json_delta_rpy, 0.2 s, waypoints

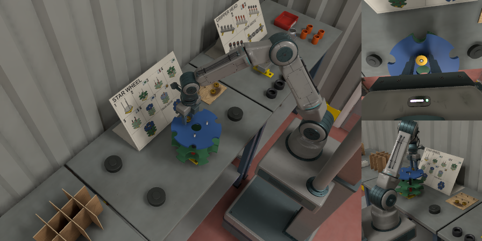R 507 289 201, 1 0 -100, -1 -100 0, 37. Base. Camera -12 969 1308, 38 -47 -80, -76 -65 1

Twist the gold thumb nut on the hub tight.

{"arm": {"position": {"x": 1.0, "y": -0.5, "z": -0.1}, "rotation": {"roll": -0.2, "pitch": 0.5, "yaw": 27.5}}}
